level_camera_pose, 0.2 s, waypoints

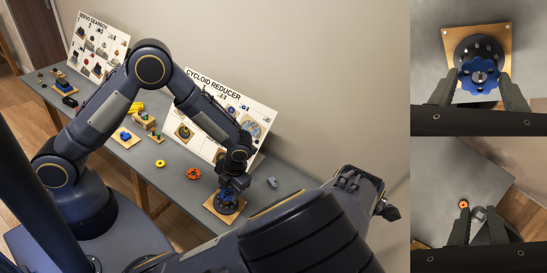R 341 596 275, 17 99 0, -2 0 -100, 21. L 131 726 492, 0 100 0, 66 0 -75, 53. Base. Camera 809, 5 70 72, 100 -8 0
R585649319517599500498500400021 L533682373500600500566500425053 B500500500

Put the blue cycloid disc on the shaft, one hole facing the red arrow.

R585649319517599500498500400000 L533683373500600500566500424044
